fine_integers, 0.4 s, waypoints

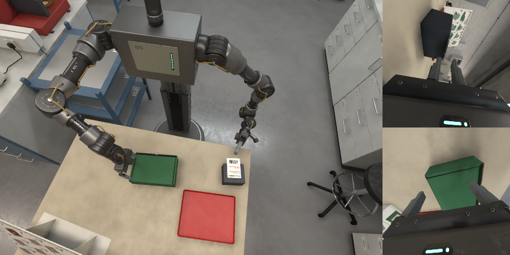R 540 -87 1009, 4 18 -98, -99 -9 -5, 109. L 322 474 939, 96 -28 -1, 2 1 100, 24. Base. Camera 755 279 2036, -44 -8 -89, -19 98 0
53970,-8685,100902,-22062,20031,1380,10900,32227,47375,93893,13370,10098,9824,2400,0,0,0

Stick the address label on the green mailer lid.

53960,-8684,100906,-22063,20030,1375,10900,36536,46392,93551,13369,10097,9821,2400,2,2,-1
